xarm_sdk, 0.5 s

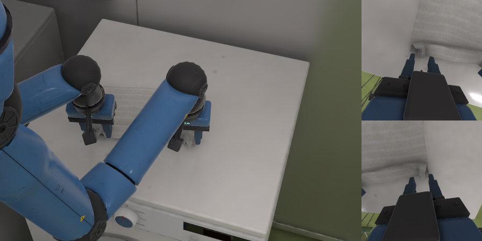R 532 -331 892, 24 5 -97, 23 -97 0, 36. L 487 -134 891, 24 5 -97, 23 -97 0, 36. Camera -246 -562 1820, 65 21 -73, 31 -95 1
right.set_servo_cartesian([531.6, -330.7, 891.8, 179.8, -14.2, 13.1])
right.set_gripper_position(322)
left.set_servo_cartesian([487.4, -134.3, 890.5, 179.9, -14.2, 13.1])
left.set_gripper_position(327)

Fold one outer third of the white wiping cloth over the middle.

right.set_servo_cartesian([529.2, -331.0, 871.6, 180.2, -12.4, 13.0])
left.set_servo_cartesian([484.3, -134.7, 870.1, 180.1, -12.3, 13.0])
